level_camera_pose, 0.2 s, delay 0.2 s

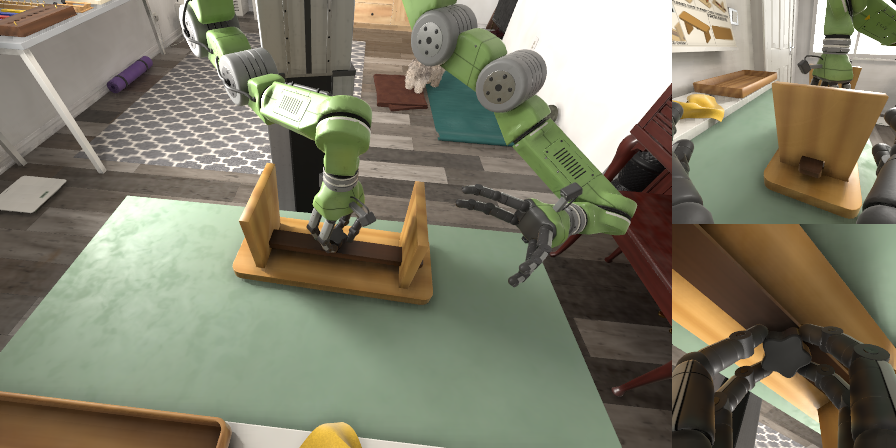R 20 495 412, 0 100 0, -79 0 -61, 25, tips 19 -21 145, 18 21 145, -18 19 145, -18 -18 145. L 277 402 353, -98 0 -22, -22 0 98, 126, tips 18 91 135, 18 -91 136, -18 -91 136, -18 91 136. Base. Camera 572, 3 74 67, 100 -4 0
R505624353500600500421500439025t500500500i500500500m500500500r500500500 L569600338402500478478500598126t500500500i500500500m500500500r500500500 B500500500

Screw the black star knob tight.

R505624353499600500421499438031t500497500i500503500m500503500r500497501 Lt500499501i500501501m500501501r500499501
